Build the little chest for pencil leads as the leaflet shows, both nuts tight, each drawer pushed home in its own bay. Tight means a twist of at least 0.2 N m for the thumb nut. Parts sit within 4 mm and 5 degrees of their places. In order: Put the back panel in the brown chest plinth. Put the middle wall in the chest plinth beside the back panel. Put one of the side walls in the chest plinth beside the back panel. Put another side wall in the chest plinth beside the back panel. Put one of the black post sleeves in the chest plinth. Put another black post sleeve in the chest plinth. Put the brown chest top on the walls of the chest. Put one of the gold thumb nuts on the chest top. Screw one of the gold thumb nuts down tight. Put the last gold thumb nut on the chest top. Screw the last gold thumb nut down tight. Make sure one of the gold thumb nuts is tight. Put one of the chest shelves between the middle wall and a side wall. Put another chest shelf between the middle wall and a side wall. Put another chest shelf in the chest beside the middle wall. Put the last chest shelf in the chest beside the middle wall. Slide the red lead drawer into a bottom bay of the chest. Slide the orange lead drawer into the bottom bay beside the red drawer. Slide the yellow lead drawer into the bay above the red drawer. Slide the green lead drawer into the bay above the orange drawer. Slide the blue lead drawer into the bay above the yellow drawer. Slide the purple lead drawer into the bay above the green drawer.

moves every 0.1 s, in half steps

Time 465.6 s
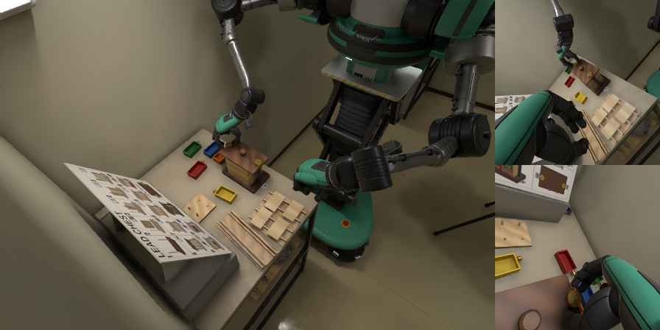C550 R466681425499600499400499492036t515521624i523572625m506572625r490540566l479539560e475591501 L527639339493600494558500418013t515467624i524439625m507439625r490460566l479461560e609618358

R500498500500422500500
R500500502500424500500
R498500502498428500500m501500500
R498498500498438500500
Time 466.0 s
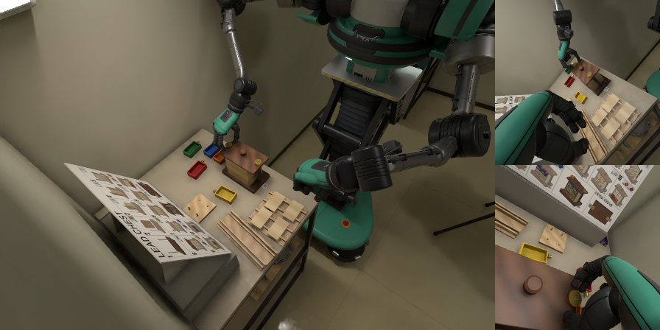C550 R466681426499600500421499439036t515521624i523572625m506572625r490540566l479539560e477588514 L527639339493600494558500418013t515467624i524439625m507439625r490460566l479461560e609618358

R498498500498452500500e510500533
R498498500500470500500
R498500500500488498500
hold
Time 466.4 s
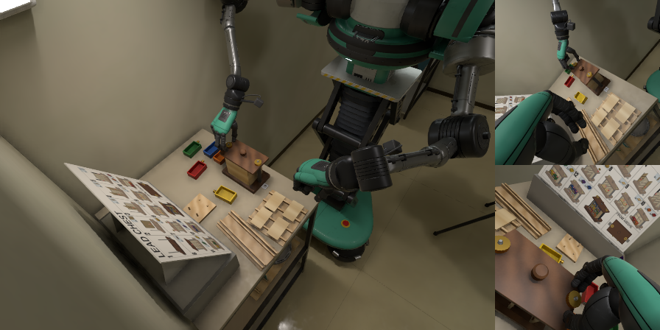C550 R466680425499600499439499421036t515521624i523572625m507572625r490540566l479539560e479588518 L527639339493600494558500418013t515467624i524439625m507439625r490460566l479461560e608618358

hold
hold
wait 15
Rt500503500i500498500m500496500
Rt500504500i500496500m500495500
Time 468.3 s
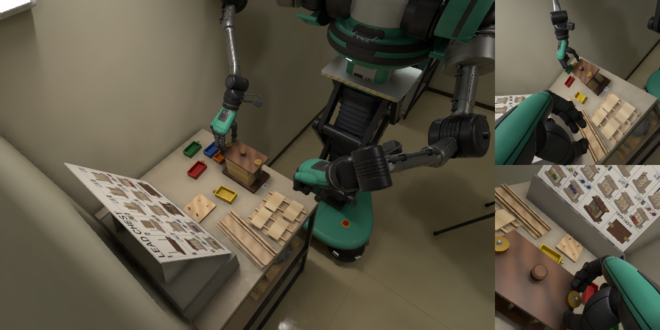C550 R466680425500600499438499421035t515522624i523572625m507571625r490540566l479539560e479588518 L527639339493600494558500418013t515467624i524439625m507439625r490460566l479461560e608618358

hold
Rt500503500i500496500m500495500
Rt500503500i500497500m500495500
Ri500497500m500495500
